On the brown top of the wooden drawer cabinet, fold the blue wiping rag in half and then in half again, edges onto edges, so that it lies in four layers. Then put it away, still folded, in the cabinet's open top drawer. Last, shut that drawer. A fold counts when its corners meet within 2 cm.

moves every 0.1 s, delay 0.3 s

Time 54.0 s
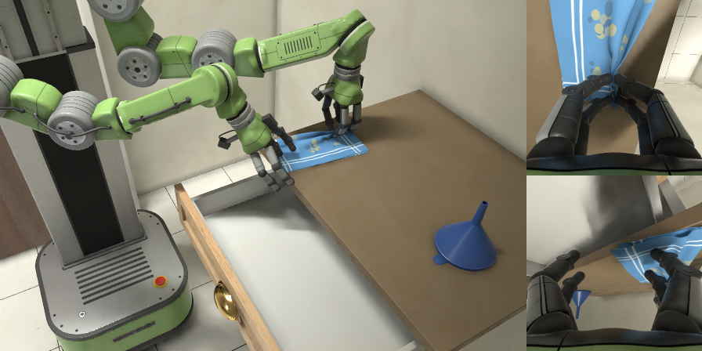C542 R513675449557582497508498600099t519444647i518559646m482556647r482444647e401644452 L547675486500600500451500587000t518506647i518490647m482492647r482507647e472628494

R509500499i500495501 L507499503
R509500505 L509499506
R508500509i500496501 L509499507
R507500510i500498501 L509499507
R503501507 L505499505
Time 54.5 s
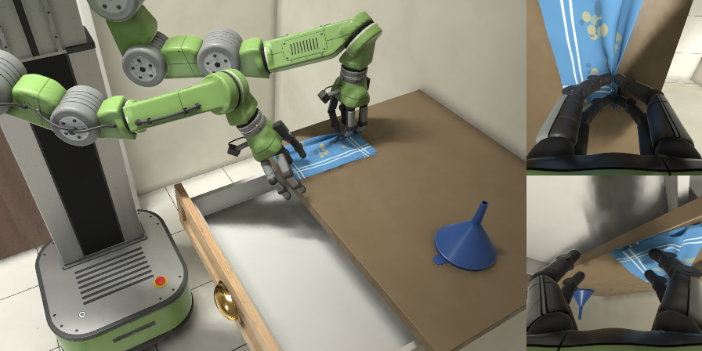C542 R517675446557582497508498600095t519444647i518555646m482556647r482444647e405638450 L551675486500600500451500587000t518506647i518490647m482492647r482507647e476627494

R500501504i500501501
Ri500503501
hold
Ri500504500
Ri500505500
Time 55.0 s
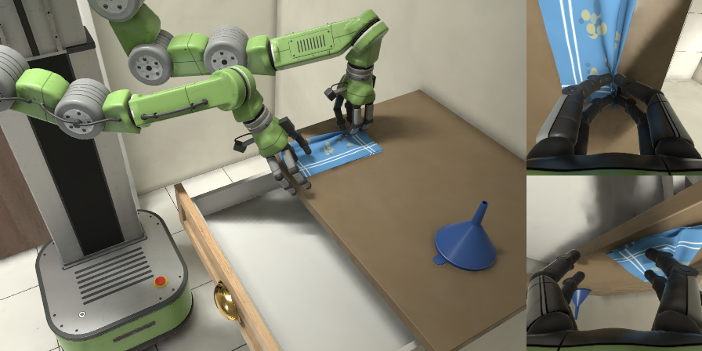C542 R520675449557582497508498600093t519444647i518552647m482556647r482444647e407636452 L553675488500600500451500587000t518506647i518490647m482492647r482507647e478627494

Ri500505499
Ri500506499
hold
Ri500505499
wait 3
Lm500541469
Lt500479486i500534478m500533478r500467478
Lt500500496i500509493m500508493r500493493
Ri500501500 Lt500519500i500486499m500484499r500517499
Lt500523501i500479500m500478500r500522500
Lt500521501i500476502m500476501r500524501
